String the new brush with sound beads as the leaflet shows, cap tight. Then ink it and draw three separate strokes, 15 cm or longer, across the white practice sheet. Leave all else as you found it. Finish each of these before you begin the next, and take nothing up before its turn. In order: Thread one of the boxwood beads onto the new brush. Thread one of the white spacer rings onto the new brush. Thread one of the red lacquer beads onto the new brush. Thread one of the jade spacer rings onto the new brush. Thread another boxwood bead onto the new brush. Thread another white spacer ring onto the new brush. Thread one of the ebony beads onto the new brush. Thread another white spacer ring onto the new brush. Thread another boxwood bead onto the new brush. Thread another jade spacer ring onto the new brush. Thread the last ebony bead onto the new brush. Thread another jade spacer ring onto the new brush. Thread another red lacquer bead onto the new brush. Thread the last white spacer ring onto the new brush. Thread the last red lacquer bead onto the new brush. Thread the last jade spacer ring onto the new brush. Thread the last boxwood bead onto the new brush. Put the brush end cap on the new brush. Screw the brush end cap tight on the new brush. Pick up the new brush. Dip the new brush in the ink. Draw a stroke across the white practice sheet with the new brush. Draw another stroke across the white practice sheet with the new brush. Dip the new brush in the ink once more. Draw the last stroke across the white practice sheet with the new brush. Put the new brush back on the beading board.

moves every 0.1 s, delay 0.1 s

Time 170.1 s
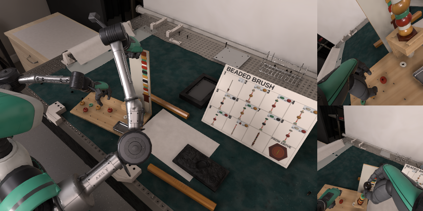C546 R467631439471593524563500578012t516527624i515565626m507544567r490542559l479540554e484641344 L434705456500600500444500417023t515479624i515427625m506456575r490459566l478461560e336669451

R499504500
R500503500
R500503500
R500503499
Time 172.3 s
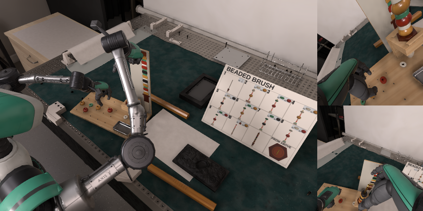C546 R468637439471593524563500578069t515490624i515605624m506543574r490541563l479538558e485645343 L434705456500600500444500417023t515479624i515427625m506456575r490459566l478461560e336669451

Rt500497499r500500502
R502499498
R505499494r500499501
R510499489r500499501
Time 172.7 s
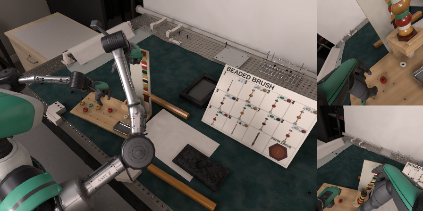C546 R468636438471593524563500578072t515487623i515606624m506543574r490541565l479539559e486645342 L434705456500600500444500417023t515479624i515427625m506456575r490459566l478461560e336669451

R515499484r500499501
R522502478499499501500e511510484
R528509474498497502500r500500501
R527521477498495504500
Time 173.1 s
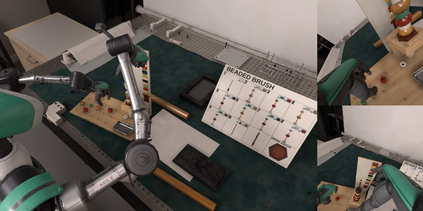C546 R477638430469592523562501579072t515487623i515606624m506543574r490540566l479539559e490649336 L434705456500600500444500417023t515479624i515427625m506456575r490459566l478461560e336668451

R520535486497493505500
R513545495497492505500
R509550500497492506500
R506550500497492506500
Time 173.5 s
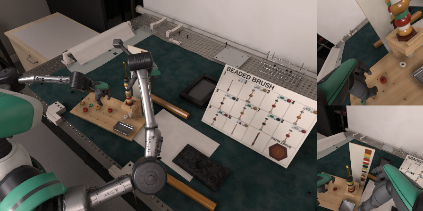C546 R483652426462591517554507584072t515487623i515606624m506543574r490540566l479539559e494660329 L434705456500600500444500417023t515479624i515427625m506456575r490459566l478461560e336668451

R506548499497493506500
R506547499498493505500
R506548500498493505500
R504549501497492506500
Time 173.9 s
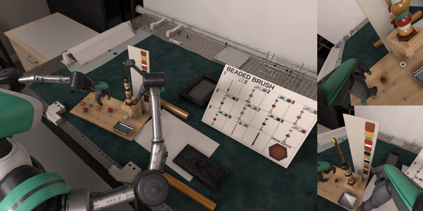C546 R485675426452587508542515589072t515487623i515606624m506543574r490540566l479539559e495670325 L434705456500600500444500417023t515479624i515427625m506456575r490459566l478461560e336668451

R502549502497492506500
R498548505498494504500
R492547510499497502500
R488543514
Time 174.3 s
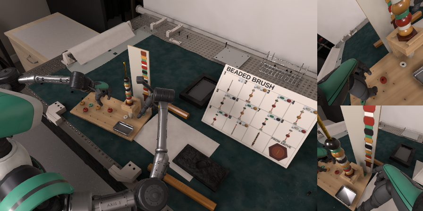C546 R485693427446584501534520592072t515487623i515606624m506543574r490540566l479539559e493679325 L434705456500600500444500417023t515479624i515427625m506456575r490459566l478461560e336668451

R485538516
R485532515500500500500
R487526512
R492518508
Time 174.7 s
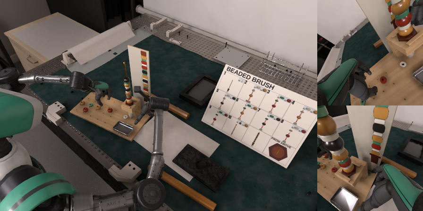C546 R478709434446584500533521592072t515487623i515606624m506543574r490540566l479539559e490684329 L434705456500600500444500417023t515479624i515427625m506456575r490459566l478461560e336668451

R495511504
R498505501
hold
hold
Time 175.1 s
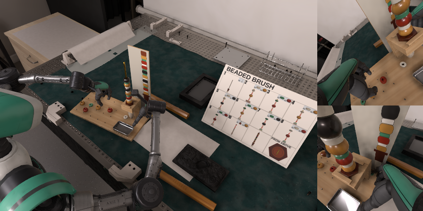C546 R477712435446584500533521592072t515487623i515606624m506543574r490540566l479539559e490685329 L434705456500600500444500417023t515479624i515427625m506456575r490459566l478461560e336668451

hold
R500500500
R499502501
R497505502
R496506502
R497505501
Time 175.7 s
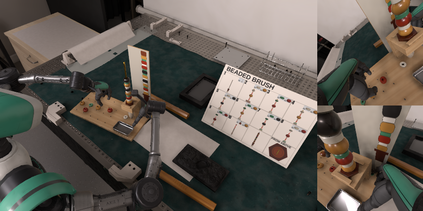C546 R476714436446584500533521592072t515487623i515606624m506543574r490540566l479539559e489686330 L434705456500600500444500417023t515479624i515427625m506456575r490459566l478461560e336668451

R498503500
R499502499
R499502499
R499503499
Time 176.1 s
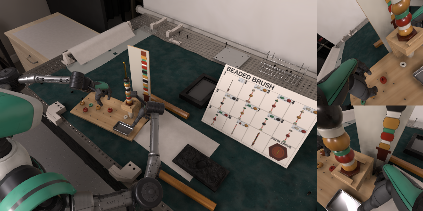C546 R476715435446584500533521592072t515487623i515606624m506543574r490540566l479539559e489687329 L434705456500600500444500417023t515479624i515427625m506456575r490459566l478461560e336668451

hold
hold
hold
R502502499i500499500
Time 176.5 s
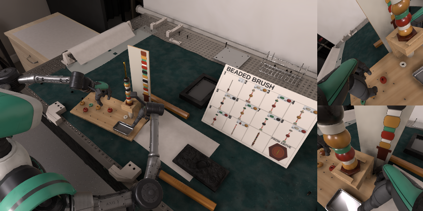C546 R476715435446584501533520592072t515487623i516606623m506543574r490540566l479539559e489687329 L434705456500600500444500417023t515479624i515427625m506456575r490459566l478461560e336668451

R503502497
R505502497i499499500
R505501497
R506502497i497497501
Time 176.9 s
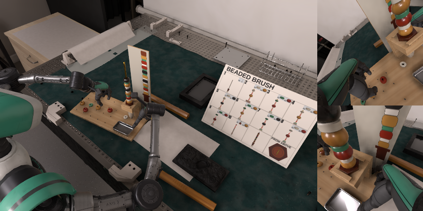C546 R477715434446584501533520592073t515487623i517607623m506543574r490540566l479539559e490687328 L434705456500600500444500417023t515479624i515427625m506456575r490459566l478461560e336668451

R505502496
R505503496
R504503496i497498500
Ri497498500
